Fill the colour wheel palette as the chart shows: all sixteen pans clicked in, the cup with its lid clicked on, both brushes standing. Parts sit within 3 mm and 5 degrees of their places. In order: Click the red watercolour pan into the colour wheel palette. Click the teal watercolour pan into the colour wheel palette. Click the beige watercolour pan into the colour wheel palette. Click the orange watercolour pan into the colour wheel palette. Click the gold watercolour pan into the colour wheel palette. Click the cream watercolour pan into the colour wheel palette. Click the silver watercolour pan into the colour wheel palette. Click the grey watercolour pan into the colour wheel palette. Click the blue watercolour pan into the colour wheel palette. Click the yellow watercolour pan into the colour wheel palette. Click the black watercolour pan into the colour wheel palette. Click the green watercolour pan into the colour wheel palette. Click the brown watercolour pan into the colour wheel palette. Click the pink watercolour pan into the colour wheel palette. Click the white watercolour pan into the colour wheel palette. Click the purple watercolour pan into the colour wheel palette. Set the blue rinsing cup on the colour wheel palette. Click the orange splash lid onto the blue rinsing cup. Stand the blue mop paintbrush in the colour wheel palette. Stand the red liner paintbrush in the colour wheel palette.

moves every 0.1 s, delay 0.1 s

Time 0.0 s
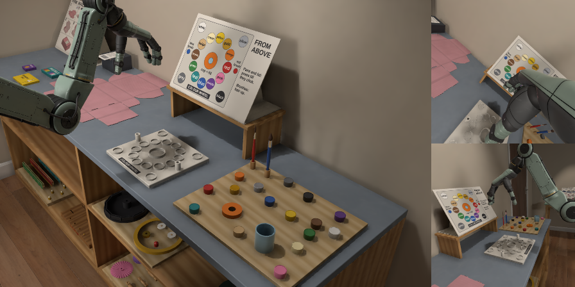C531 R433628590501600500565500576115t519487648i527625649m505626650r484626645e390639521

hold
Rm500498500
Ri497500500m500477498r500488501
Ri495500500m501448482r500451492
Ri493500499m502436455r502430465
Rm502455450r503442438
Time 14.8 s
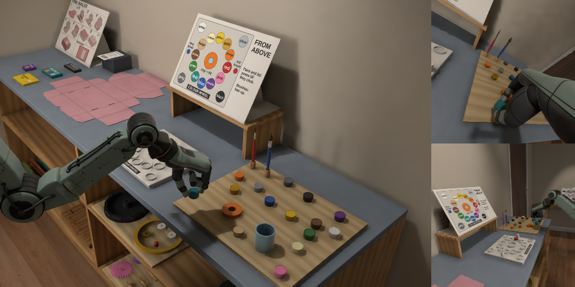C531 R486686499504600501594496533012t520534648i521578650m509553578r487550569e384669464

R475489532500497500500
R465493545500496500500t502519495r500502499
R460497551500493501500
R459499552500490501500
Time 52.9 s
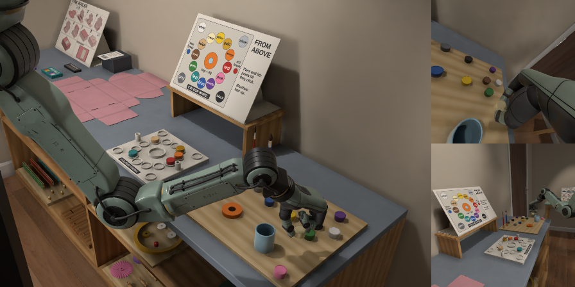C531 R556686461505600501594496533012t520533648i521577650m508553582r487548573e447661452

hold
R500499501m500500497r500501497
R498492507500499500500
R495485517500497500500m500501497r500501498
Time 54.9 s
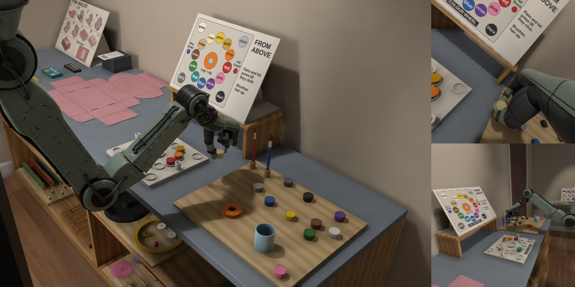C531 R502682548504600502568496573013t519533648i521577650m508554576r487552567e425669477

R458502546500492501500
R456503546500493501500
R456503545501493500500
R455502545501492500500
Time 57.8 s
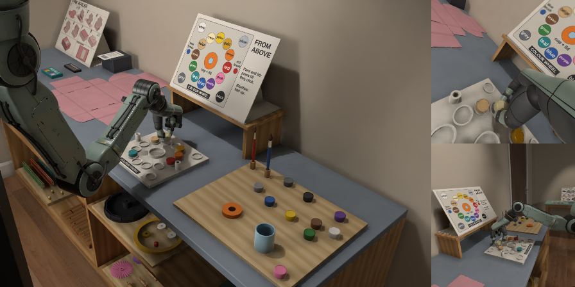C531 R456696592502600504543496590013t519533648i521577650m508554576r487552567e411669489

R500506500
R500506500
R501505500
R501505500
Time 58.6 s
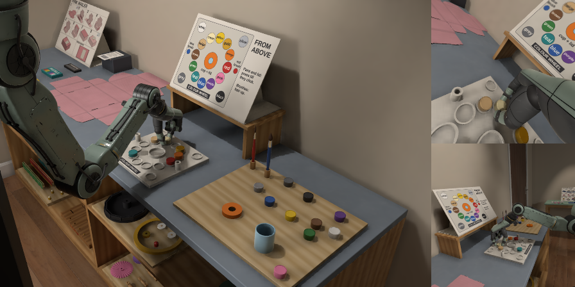C531 R456699593502600504543496590013t520533648i521577650m508554576r487552567e411669488

R501500500t500499500i500501500
R501499500
R501498500i500501500
R501496501
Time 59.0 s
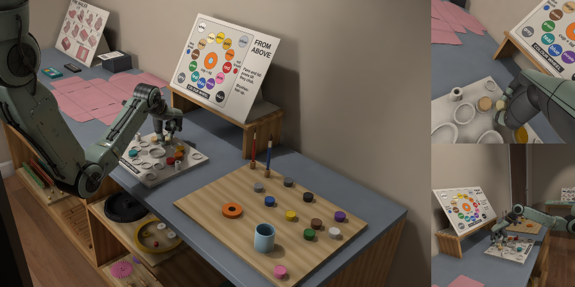C531 R456699593502600503543496590016t520531648i521579650m508554576r487552567e411669488

R500486501t500499500i500501500
R501474499500499500500t500497500i499503500
R507468492500498500500i499504500m500500501r500500501
R516470482500497500500i499504500m500499506r500498505
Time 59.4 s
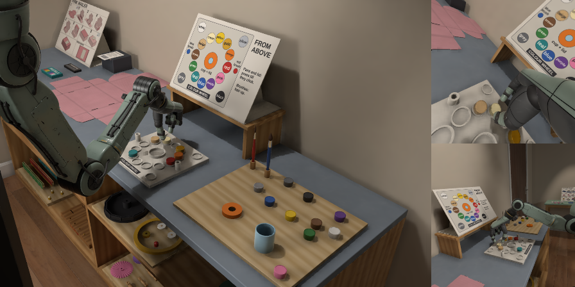C531 R457691592502600504542496590019t520529648i520581650m508554576r487552567e412669490

R529480467500496500500m500498509r500499506
R539489455499496500500t499500500m500498509r500499506
R543495449499496501500i500501500m500498505r500499506
R543497448499496501500m500500503r500498505
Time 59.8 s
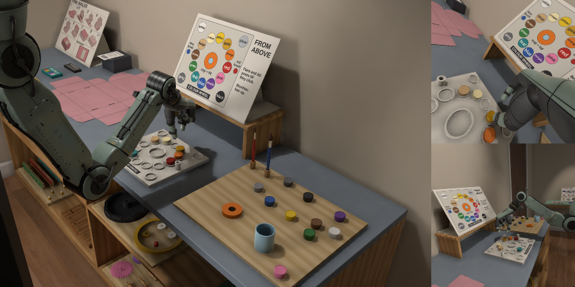C531 R471683577502600504537495593021t520528648i520584650m508551585r487551574e417669487

R545497449499496500500m500501502r500498504
R547497451500495500500m499501502
R548497452500495500500m499501502
R548497454499496500500m500501502
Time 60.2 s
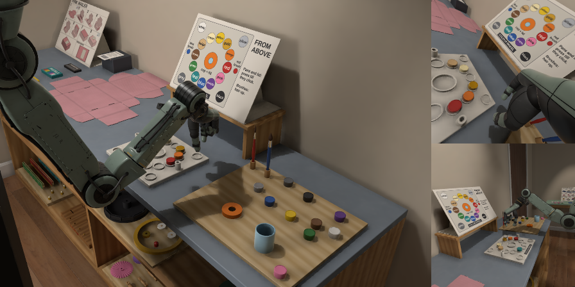C531 R491682555502600505530495595021t519528648i520585650m508552588r487548579e425668479

R551498457499496500500
R554500458499496500500
R555500461499496500500
R553500465499496499500
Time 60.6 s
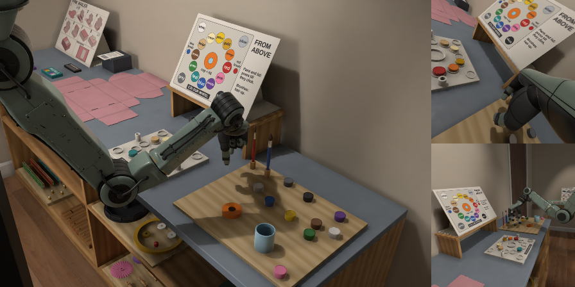C531 R515681536501600504524495597022t519528648i520585650m508552589r487548579e439664475

R547505472499497499500
R539511480500497499500
R523515489
R509516496499499499500
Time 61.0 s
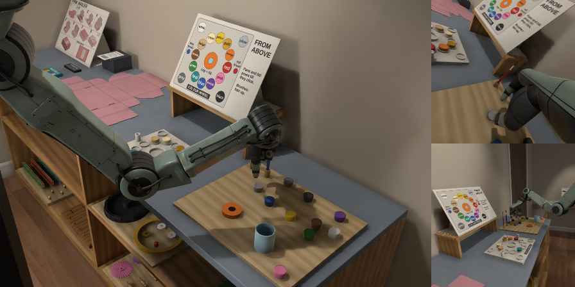C531 R534684525501600505518495598022t519528648i520585650m508552589r487548579e454655472

R502510500
R500503501
hold
hold
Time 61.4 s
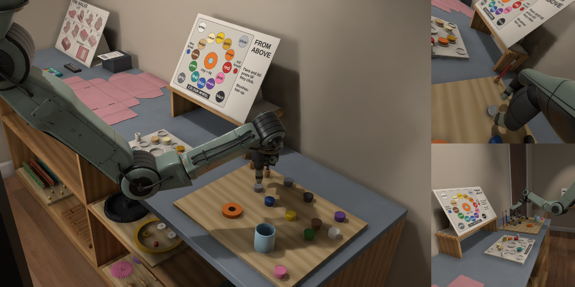C531 R535688525501600504518496598022t519528648i520585650m508552589r487548579e455655472

hold
R499512501
R499524501
R499526501
R500521500t500501500i500498500
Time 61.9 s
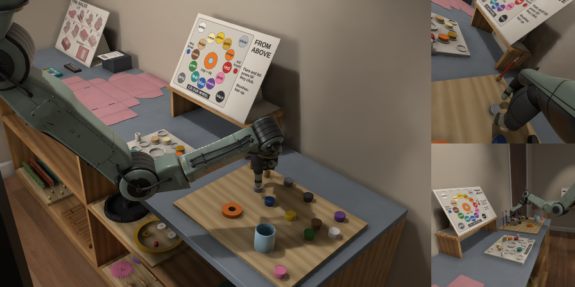C531 R535693525501600504518496598022t519528648i520585650m508552589r487548579e454656471

R500513500t500504500i500495500
R501505499i500495500
Rt500504500i501495500
R500500500t500503500i501495500
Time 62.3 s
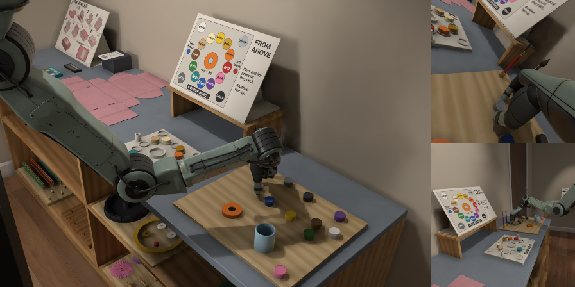C531 R535700525501600504518496598017t520531648i520581650m508552589r487548579e453656471

Rt500503500
R500498500t500505499i500493498m500500499
R500487500t501513497i502486496m500500496r500500497
R501474501t502519495i503481494r500500496
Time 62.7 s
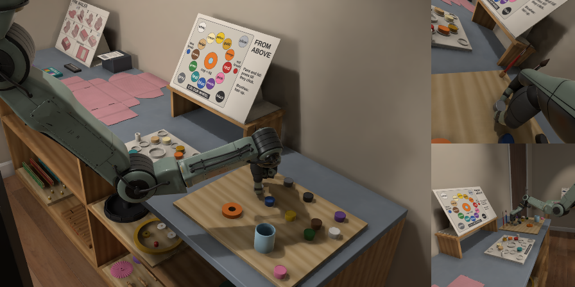C531 R535699525501600504518496598014t519532649i521578650m508553589r487548579e453656471

R501468501t502519494m500500496
R500471500t502521494i503481494m500500496r500500497
R500482500m500500496r500500497
Rt502520495m500500496r500500497
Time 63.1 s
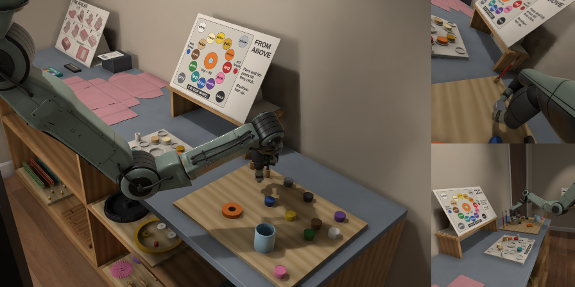C531 R535687525502600504518496598012t520534648i521577650m508553584r487548575e455655472

R500500500m500500496r500501497
Rm500500496r500501497
R499498501t502519495m500500497r500501497
R494491503501502500500t502518495i503482495m500501497r500501497
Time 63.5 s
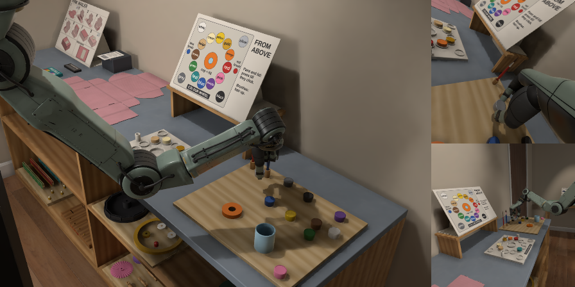C531 R535686525502600504518496598012t520534648i521577650m509553578r487549571e456654472

R487484506501505500500
R471486515500509500500t502517495i502483495r500502499
R456491524500511501500
R449496531500512501500t502516496i502484495
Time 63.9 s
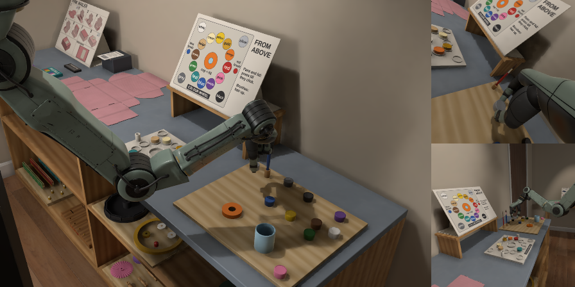C531 R529680529502600504526495597013t520534648i521577650m509554576r487550568e450658473

R448499537500513500500
R451501543500513500500
R454503548500512501500
R456504551500511501500
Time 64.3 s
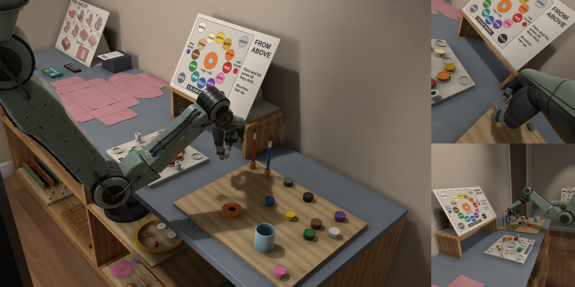C531 R506680544503600504544495590013t520533648i521577650m509554576r487552568e432667477

R460505550500511500500
R468510541500511500500
R476516530501509500500
R487519517501506500500
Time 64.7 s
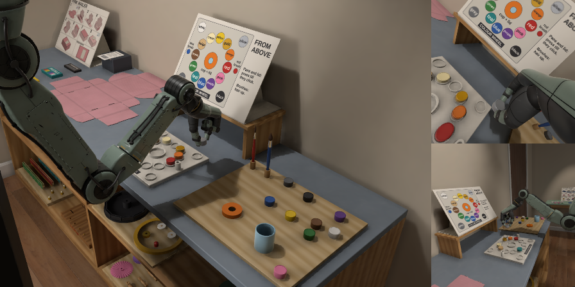C531 R489682565503600503559496580013t520534648i521577650m509554576r487552568e422668483

R495518506501504500500
R499511501
R500504500
hold
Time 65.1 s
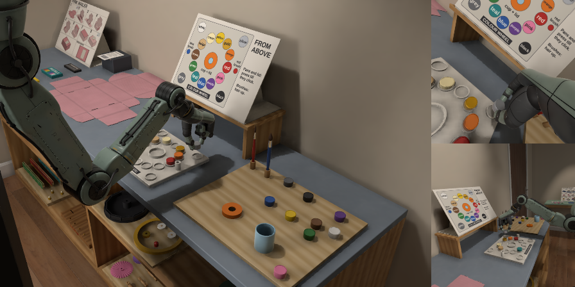C531 R485689570503600503565496576013t520534648i521577650m509554576r487552568e417670483

hold
hold
R501506499
R502513499
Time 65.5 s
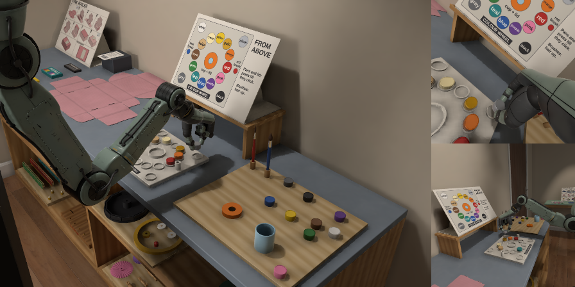C531 R485690570503600504565495576013t520534648i521577650m509554576r487552568e417670482

R501515499
R501512499
R501510499
R501509500
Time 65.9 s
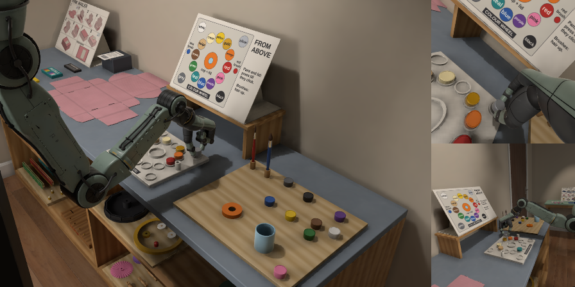C531 R486696569503600503565495576013t520534648i521577650m509554576r487552568e416670481

R500508500
R500507500
R500507499
R500506499
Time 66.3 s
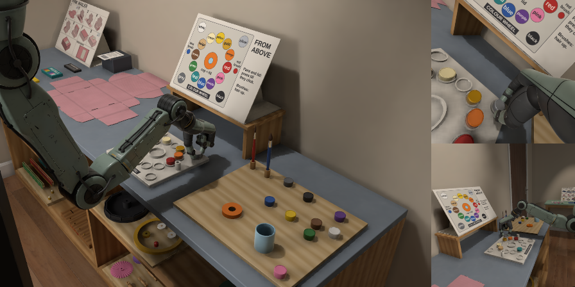C531 R486699569503600504565495576013t520533648i521577650m509554576r487552568e416671480

R500506500t502518495r499500499
Ri503483495
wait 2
R500504500499500500500t501509498i501491498
R500502500t499500500i499500500
R500501500t500499500
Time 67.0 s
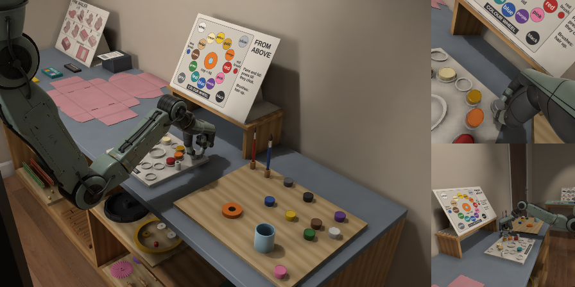C531 R486699569503600503565495576013t520534648i521577650m509554576r486552567e416671480

R501500500i500501500
Rt500499500
R500498501i500501500
R500488501t500498500i500503500
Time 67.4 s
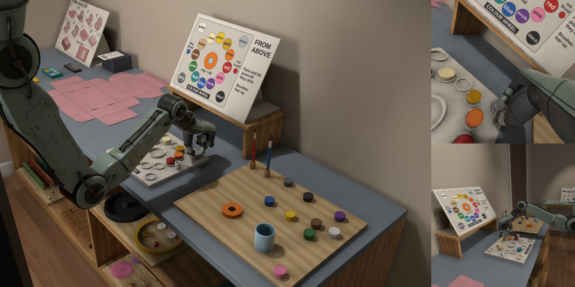C531 R486699569503600503565496576016t520531649i521579650m509554576r486552567e416671480

R501476501t500499500i500501500
R505469495500502500500t500497500i500503500m500500501r500500501
R512469487500504500500t500498500i500503500m500499506r501498506
R524478473500506500500i499504500m500498509r501497508
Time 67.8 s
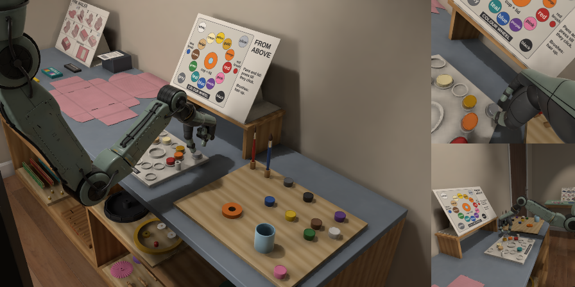C531 R487690569503600503566495575019t520529649i521581650m509554576r486552567e418670482

R535487461500507501500m500498509r501497508
R540493454500507501500m499500507r500499506
R541496452499507500500m499501504r500500504
R539498450499507500500
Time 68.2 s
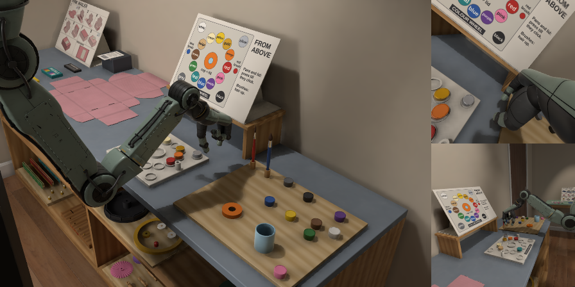C531 R501683554503600504573495569021t520528649i520585650m508551586r487548577e424669480

R538498450499507500500m500500502r500500502
R541499453499508499500m500500502r500500501
R545499458499508499500
R551499471499508499500
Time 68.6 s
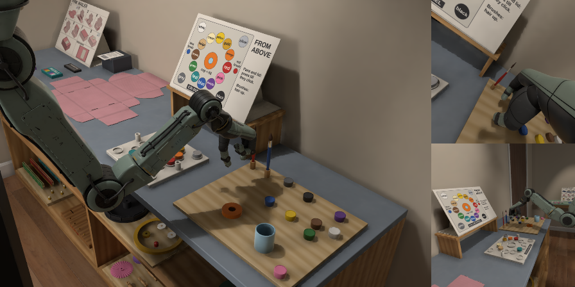C531 R519682532503600503580496560021t520528649i520585650m508552589r487548580e430668474

R556500486500509500500
R557500503500509499500
R554500516499508499500
R545504519499507499500
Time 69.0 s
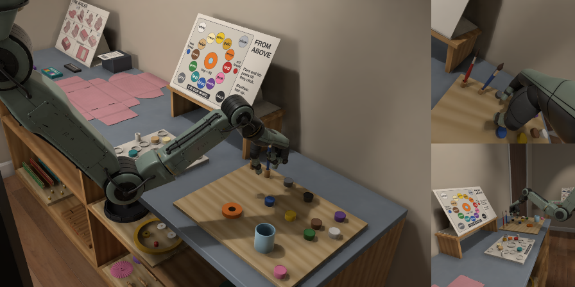C531 R543682525503600502587496549022t520528649i520585650m508552589r487548580e445660476

R534509516500505498500
R519513510500503498500
R508513505500502498500
R501509503
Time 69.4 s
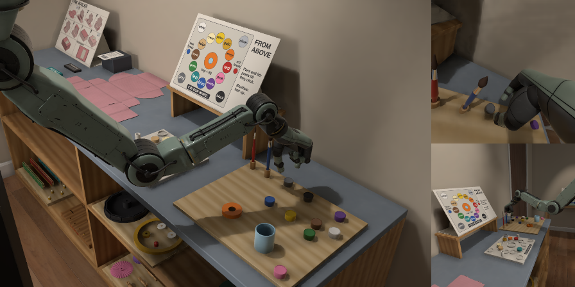C531 R559686531503600501591497542022t520528649i520585650m508552589r487548580e456652482

hold
hold
hold
hold
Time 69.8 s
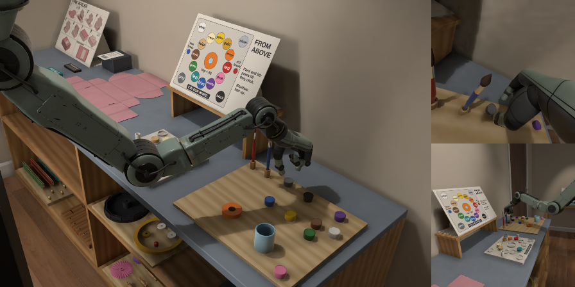C531 R559688532504600501591496542022t520528649i520585650m508552589r487548580e455652482

R501512503
R501524505
R500526503
R500522501t499501500i500498500
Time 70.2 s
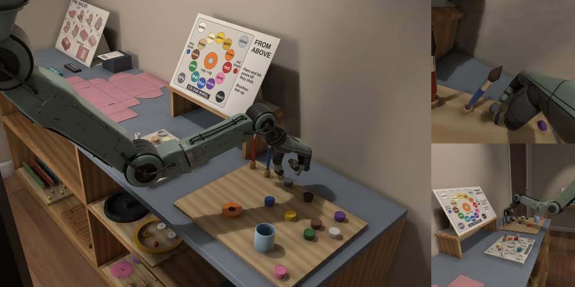C531 R559695533504600501591496542022t520528649i520585650m508552589r487548580e455652482

R500514500t500504500i501495500
R500505500i501495500
Rt500504500i500494500
R500500500t500504500i500495500
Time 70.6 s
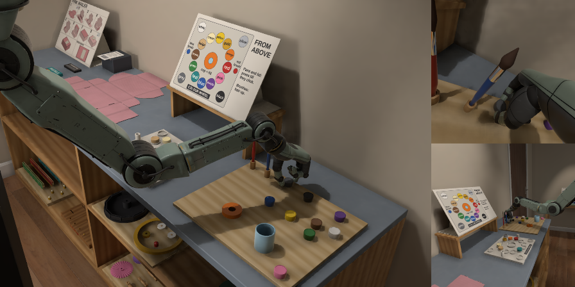C531 R559700534504600501591496542016t520531649i521581650m508552589r487548580e454653482

Rt499500500i500499500
R500498500t500506499i501493498m500500499r500500499
R500488500t501514497i502485496m500500496r500500496
R500476499t502520494i503480494
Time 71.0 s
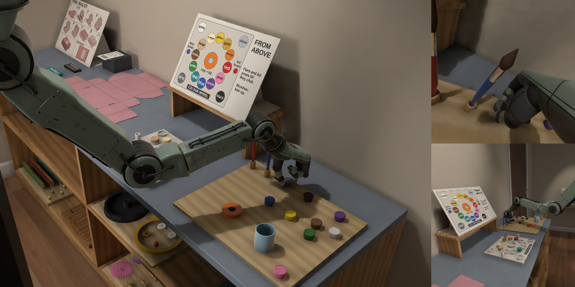C531 R559699534504600501591496542014t519532649i521578650m508552589r487548579e454653482

R500470499m500500496r500500496
R499471500t502521494i503481494m500500496r500500497
R500482500m500500496r500500497
R500495500i503480494m500500496r500500497
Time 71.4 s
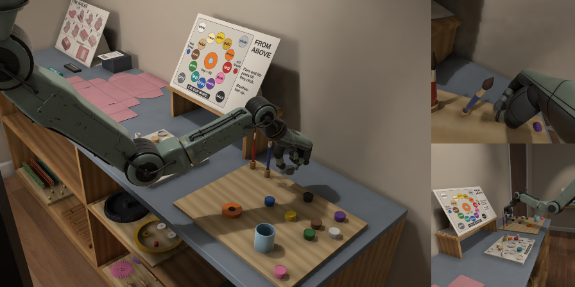C531 R559687533505600501591495542012t520533648i521577650m508552583r487548574e455652482

R500500500m500500496r500501497
hold
R499498500t502519495i503482494m500500497r500501497
R494490498500499500500
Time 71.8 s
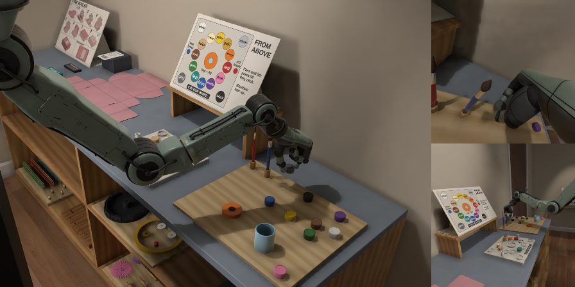C531 R559686533504600501591496542012t520533648i521577650m508552579r487549571e456652482

R487483494500496500500t502518495i503483495m500501498r500501498
R472486487500492500500i502483495m500501498r500502499
R456494482500490500500
R443498487500489501500m500501499r499501499
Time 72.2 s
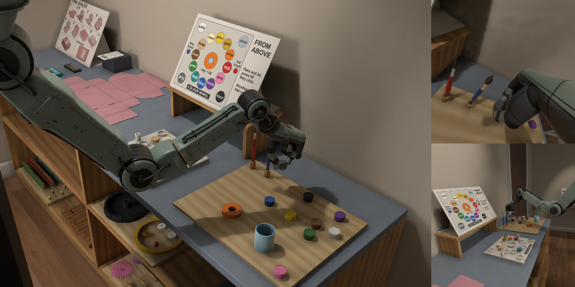C531 R550681529505600502587495549013t520533648i521577650m508553576r487551568e452655480

R437499497500488501500
R437501511500489501500
R438503523500490502500
R439502528499490502500
